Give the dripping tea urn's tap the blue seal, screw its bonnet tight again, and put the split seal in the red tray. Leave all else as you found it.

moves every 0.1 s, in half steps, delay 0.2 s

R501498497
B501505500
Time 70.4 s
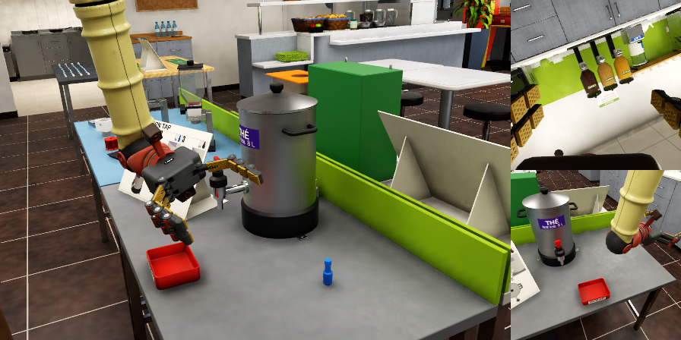C521 R481572405563506422575470559132e424467432

B505518500
R497496499 B510533500
B513544500
B513547500
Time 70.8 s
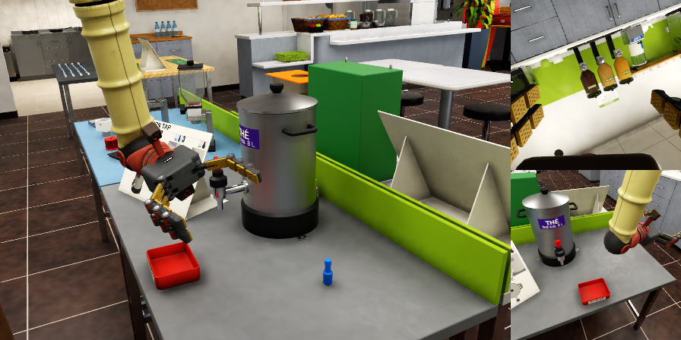C521 R479572410563507423575470559132e421467438

B512542500
B508529500
hold
hold
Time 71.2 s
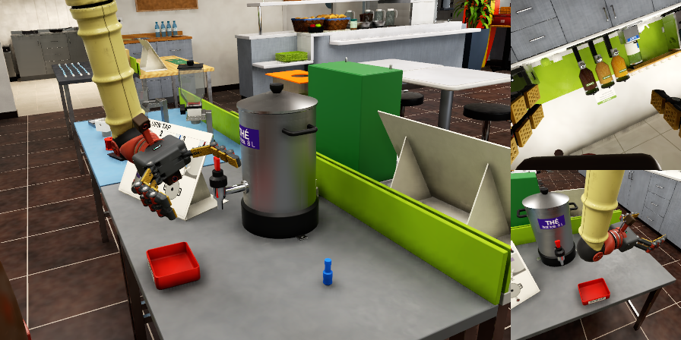C521 R470572428563505422575470559132e415467454

hold
hold
hold
hold
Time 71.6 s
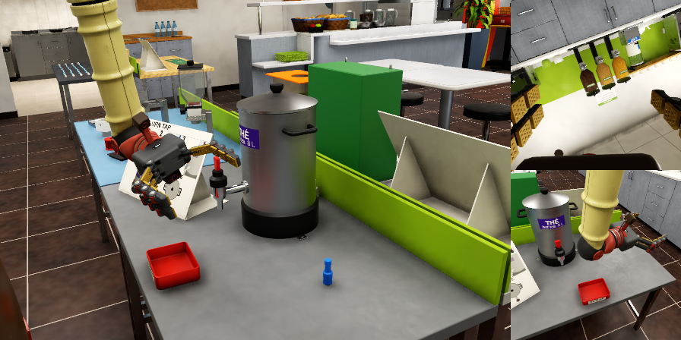C521 R471572426563507422575470559132e415467454

hold
hold
hold
hold
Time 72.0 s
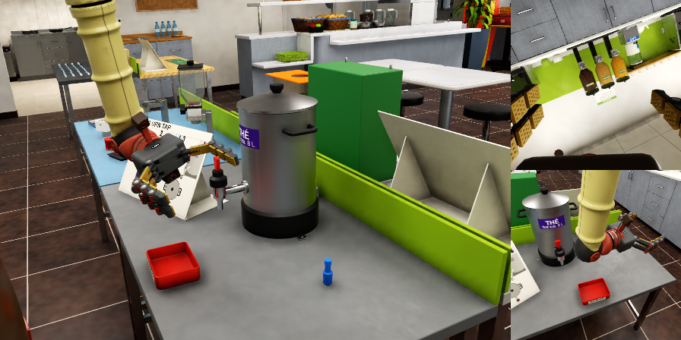C521 R471572427563506422575470559132e414467454

R498500508507504500460
R496504521515510502460
R495506534524516504460
R494508541529518506500
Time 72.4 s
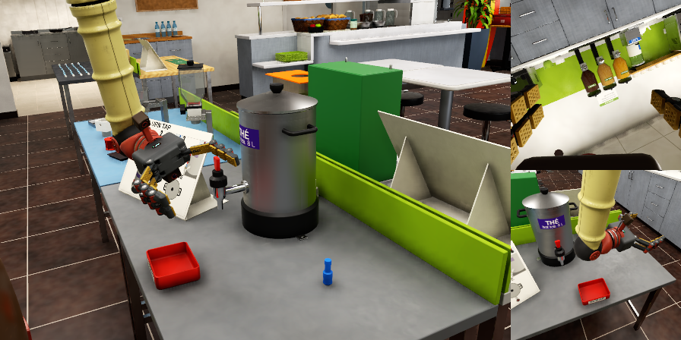C521 R470573429560510421577468555132e414466454

R493510546534520505500
R491510547534520505460
R492510549534518505460
R492510552535518507460
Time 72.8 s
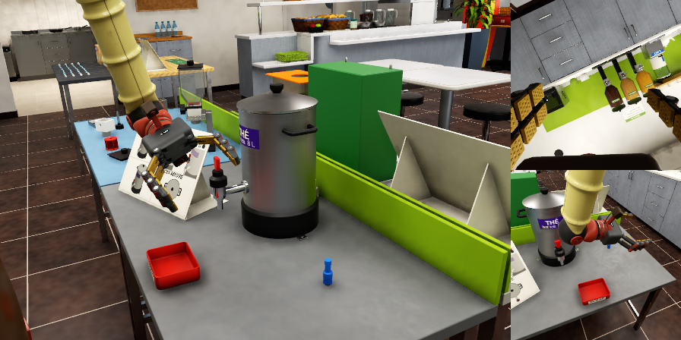C521 R469576439548529418585461536118e413462451

R491510555535518507460
R490508557534518505463
R489510558534518505500
R490508560534518505500
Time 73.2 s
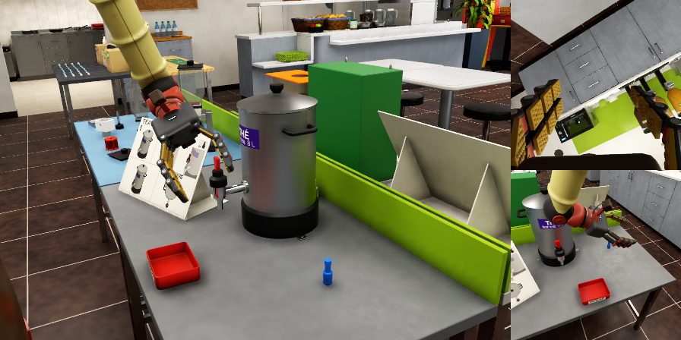C521 R467579451536550421590459515081e413459449

R492508563535518504500
R493508565535516504500
R491506566535516504500
R491504566535518507500
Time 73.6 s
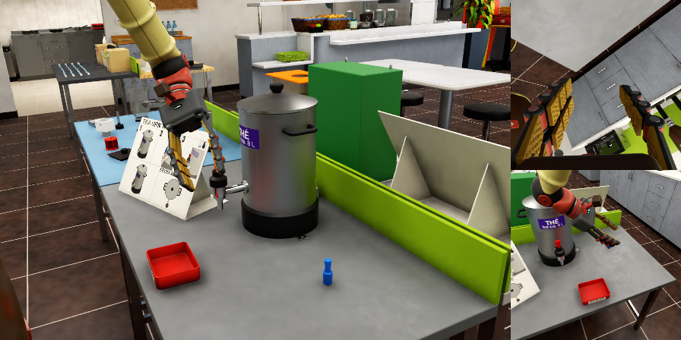C521 R465581465525569432592460494063e414457447

R493504570536518506500
R496504570535516504500
R495500573535516504500
R496500575535516504500
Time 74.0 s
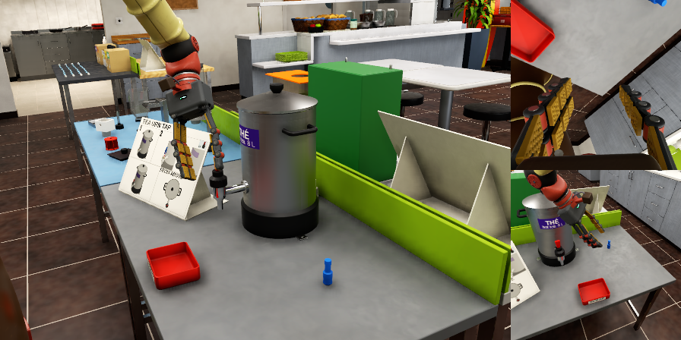C521 R463583480515584448591467473063e414455445

R499498575535516504500
R499498575535518504500
R502496576536518506500
R503496575536518506500
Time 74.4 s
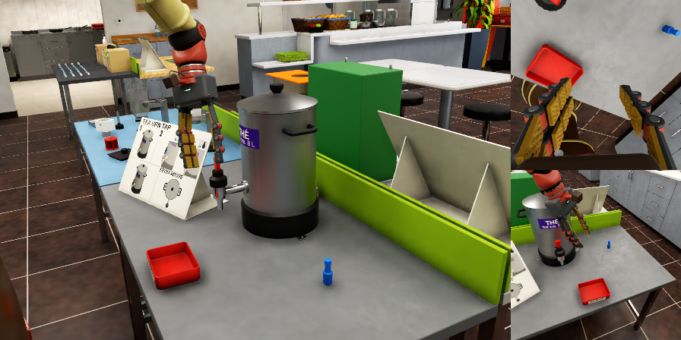C521 R463583496507595468587478456063e415455444

R503494575535516504500
R504494572533516504500
R505494558528514504500
R505496539521514504500
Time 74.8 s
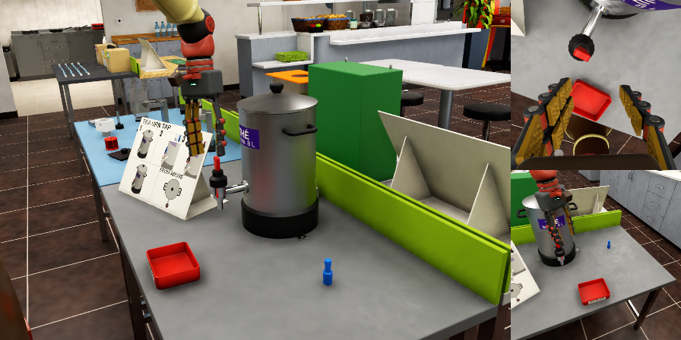C521 R463583513502600491581493442063e417455443

R503496517513528502500
R499498503504548500500
R498498497502574499500
R498498497501594502500
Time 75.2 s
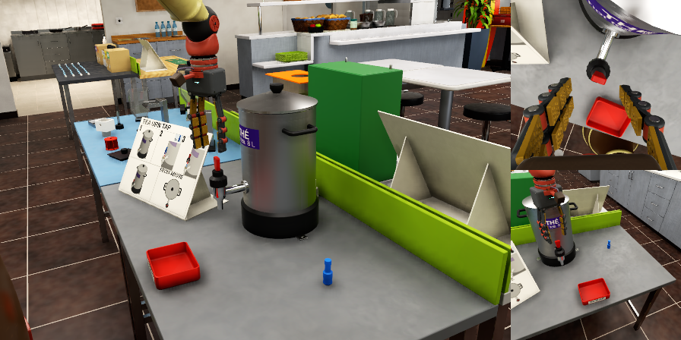C521 R464583518500600500567500426063e418455443

R500496496501604502500
R500496496501606502500
R500496496503604501500
R500496496503604501500
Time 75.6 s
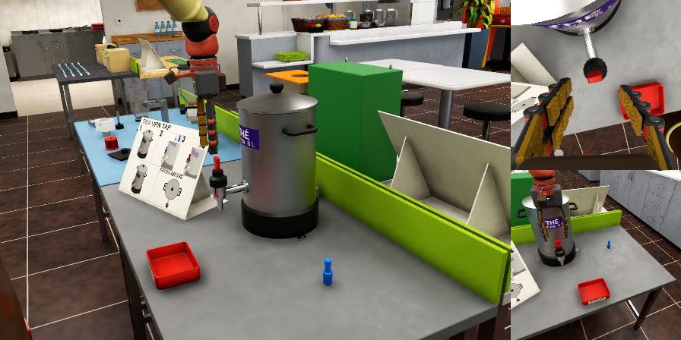C521 R464583518500600500503500400063e418455443

R500496496501606502500
R499496498501606502500
R499496498501604502500
R498496497501604502500
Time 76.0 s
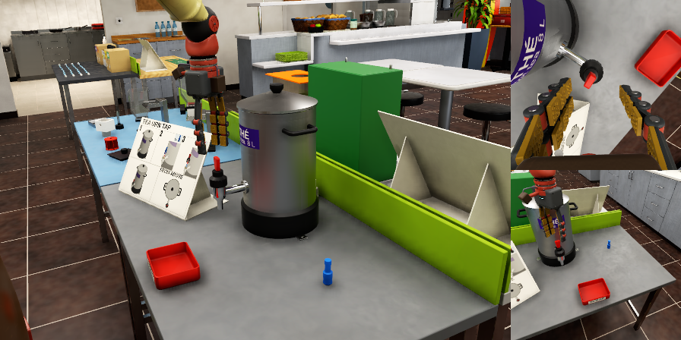C521 R464583518500600500434500425063e418455443

R500496496500606500500
R500496496500602500500
R498496497502580499500
R499496498503552501500
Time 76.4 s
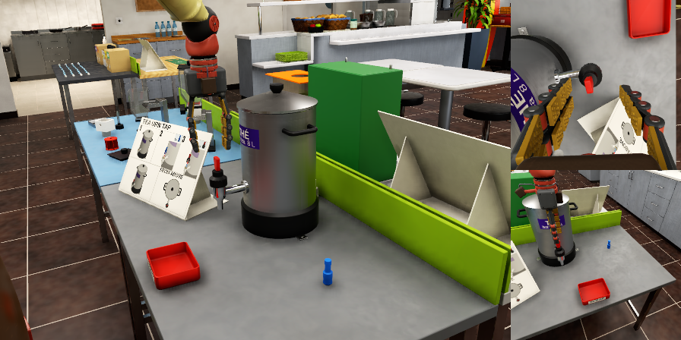C521 R464583518500600499401500489063e418455443

R500496496501526502500
hold
hold
R499496498
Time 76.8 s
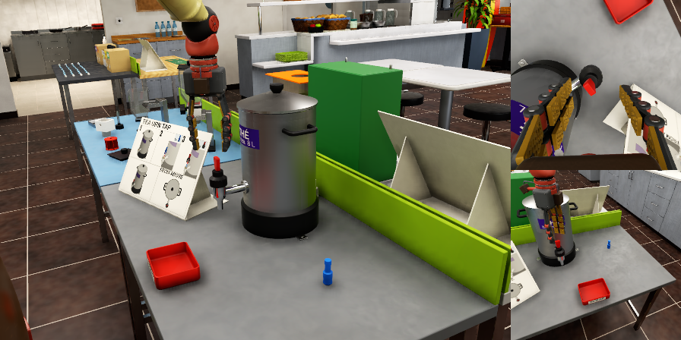C521 R464583518500600500401500514063e418454443

R499500498500500500491
R504518500
R510542501
R513564502
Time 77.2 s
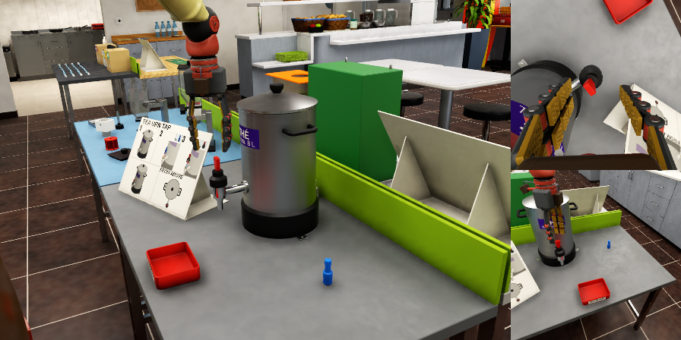C521 R464584518500600500401500514063e419456443

R512574500
R506570499
R500558496
R499542498
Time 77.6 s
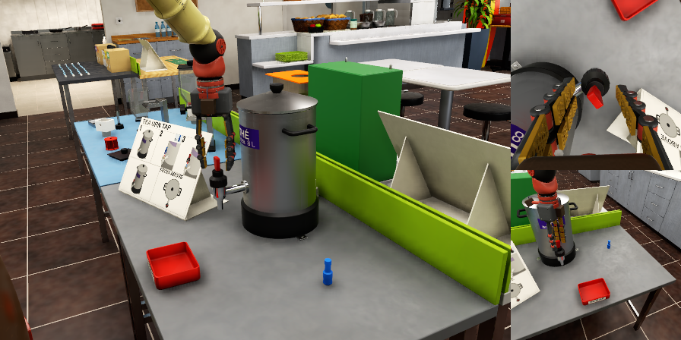C521 R467599519499600499401499514054e423465448

R498532497
R498516497
R500504496
hold
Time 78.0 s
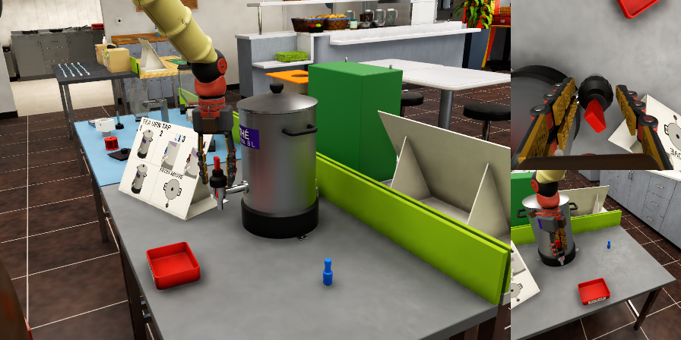C521 R466607519499600499401499514054e424469450

R501496497502500499460
R499496498502500499460
R499496498500500500460
hold
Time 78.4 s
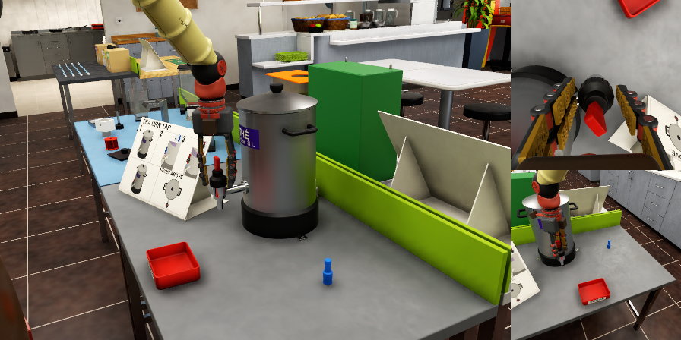C521 R466607519500600500401500514054e424469450

R501496497500500500460
R500496496500500500460
R500496496500500500490
R500496496500500500490
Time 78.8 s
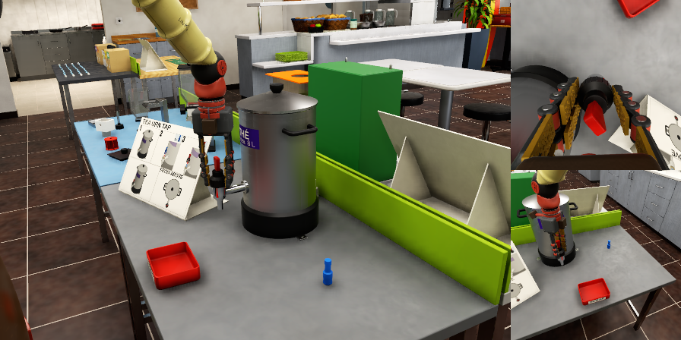C521 R466607519500600500401500514042e424469450

R500496496500500500490
hold
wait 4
R500496496499452498500
R500496496499406498500
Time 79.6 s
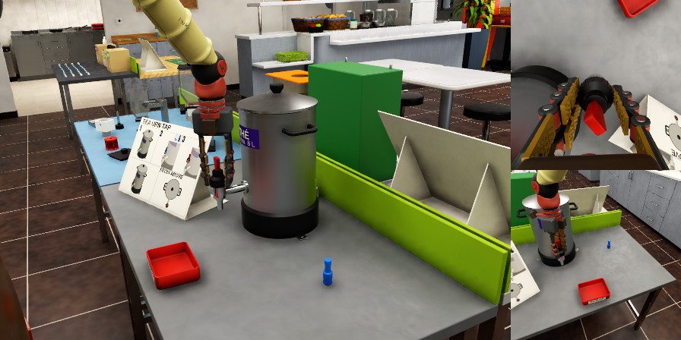C521 R466607519500600500401500514042e424469450

R500496496499382498500
R500496496501382497500
R500496496501382497500
R498496497501382497500
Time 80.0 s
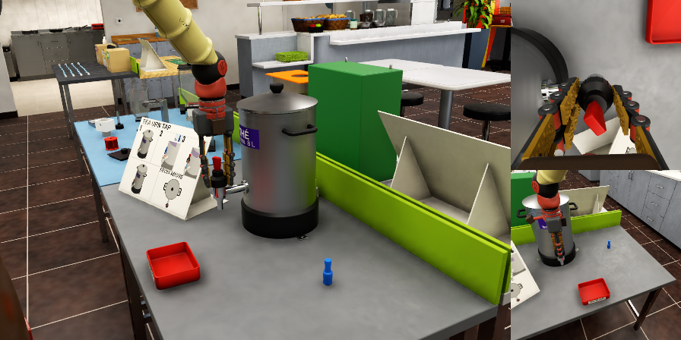C521 R466607519499600500416499445042e424469450

R498496497500382496500
R498496497501382497500
R498496497501382497500
R498496497500382500500
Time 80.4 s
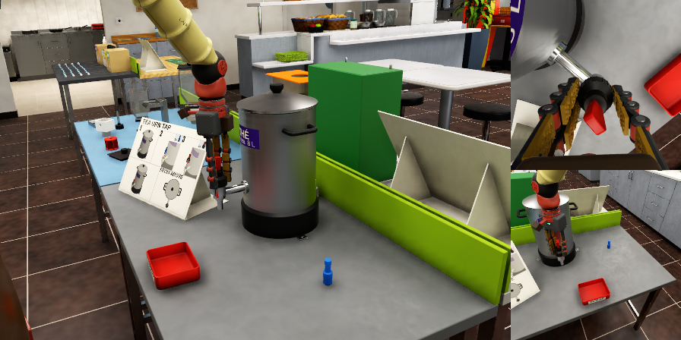C521 R467607519500600499485499401042e424469450

R498496497499382498500
R498496497499382498500
R498498497499382498500
R498498497499382498500
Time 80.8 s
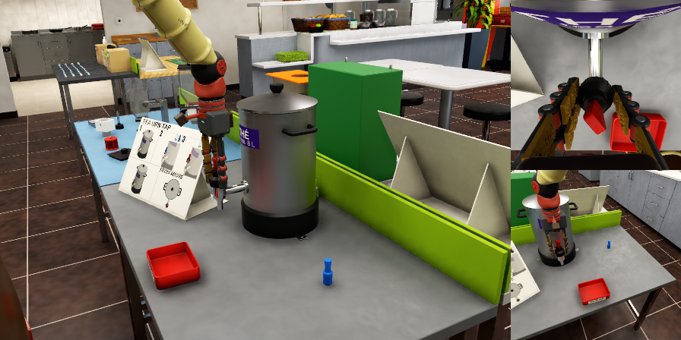C521 R467607519500600500564500423042e424469450

R498498497499382498500
R498498497498384497500
R498498497498384497500
R498498497498382497500
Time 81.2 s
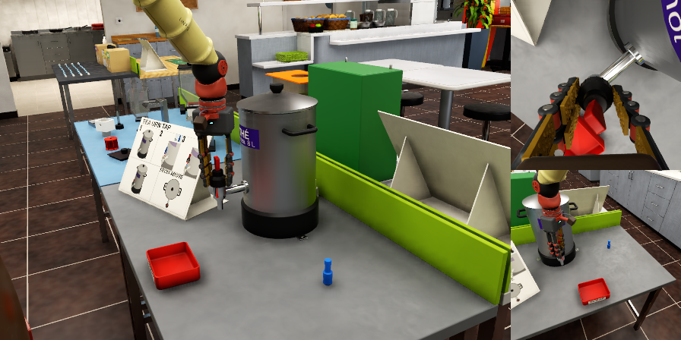C521 R467607519499600501600501495042e424469450

R498498497500382496500
R497498495500388496515
R497496495500412496512
R497496495501442497500
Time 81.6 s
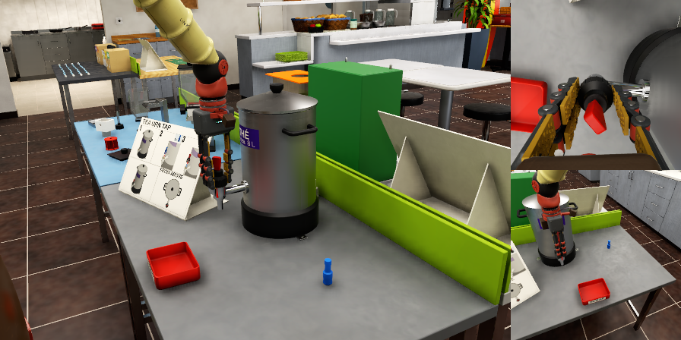C521 R467607519499600500571501570042e424469450

R497496495501472497500
hold
hold
hold
